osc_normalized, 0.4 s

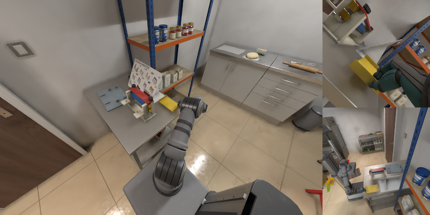R 362 -453 47, 47 0 -88, 88 0 47, 0, tips 13 33 105, 17 46 106, 3 45 106. Base. Head -43 47. Camera -2 102 716, 50 -47 -73, -69 -73 0

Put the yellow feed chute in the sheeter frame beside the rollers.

[-0.036, 0.081, 0.434, 0.000, 0.000, 0.000, 1.00, 0.000, 0.000, 0.000, 0.000, 0.000, 0.000, 0.000, 0.000, 0.000, 0.000, 0.000, 0.000, 0.000, 0.000]
